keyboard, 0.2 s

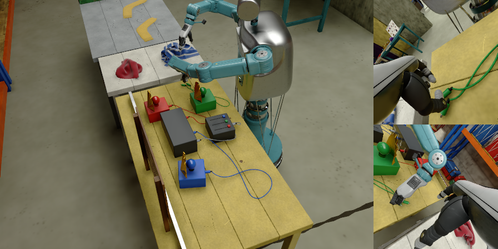R -69 1127 1813, 0 100 0, -67 0 -74, 71, tips 15 -12 123, 16 105 124, 6 44 74. L -60 1314 1699, -6 100 6, -71 0 -70, 11, tips 18 -29 107, 17 -65 108, 6 -43 74. Base. Camera 2159, -4 71 70, 100 6 0

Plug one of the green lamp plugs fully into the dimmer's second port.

R> x1 L> a1 f22 w1 e1 z3 thumb 0 1 0 index 0 -2 0
